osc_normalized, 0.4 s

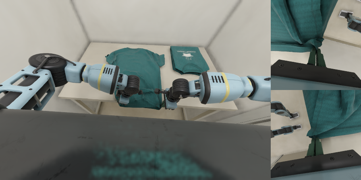R 383 -160 825, 3 10 -99, 100 0 3, 2. L 393 123 837, 3 42 -91, -100 0 -3, 5. Base. Camera 143 5 1371, 53 4 -85, 7 -100 0

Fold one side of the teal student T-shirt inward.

[0.000, 0.000, 0.000, 0.000, 0.000, 0.000, 1.00, -0.030, 0.222, 0.069, -0.151, 0.000, -0.009, 0.88, 0.000, 0.000, 0.000]
